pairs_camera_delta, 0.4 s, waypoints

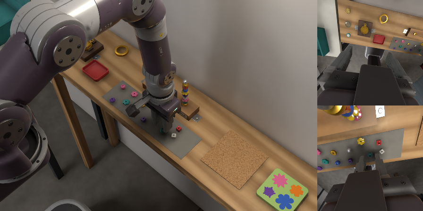R 11 49 1124, 4 60 80, 72 53 -44, 28. L -238 -316 1145, 4 60 80, 72 53 -44, 94. Base. Camera 976, -5 -60 -80

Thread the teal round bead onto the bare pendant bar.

R: position x=+0 y=+18 z=+23 | L: position x=+0 y=+0 z=+0 | base forward=+0 left=+0 turn_left=+0.0
